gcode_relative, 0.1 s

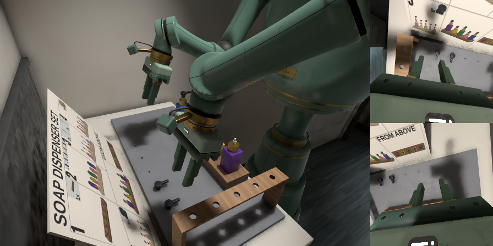R 486 -219 190, 34 0 -94, 0 -100 0, 38. L 526 96 162, 26 1 -97, 0 -100 -1, 38. Base. Camera 687 368 493, -42 -73 -54, -88 48 4

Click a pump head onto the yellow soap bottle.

T1 G91 G1 X0.1 Y0.0 Z0.9
